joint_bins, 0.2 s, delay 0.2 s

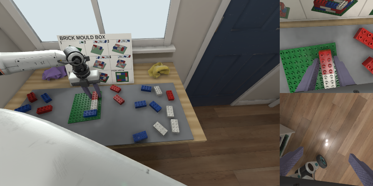R joints 88 108 -91 120 -91 87 -123, 271 -500 121, 0 0 -100, -71 -71 0, 128. L joints 75 77 -91 105 -98 75 61, 398 416 31, 0 0 -100, 53 -85 0, 41. Torso joints 347. Base. Head 22 51. Camera 140 28 531, 58 24 -78, 38 -93 0

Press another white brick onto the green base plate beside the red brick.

128 128 128 128 128 128 128 255 130 129 130 129 129 131 128 91 128 128 128 128 128 128
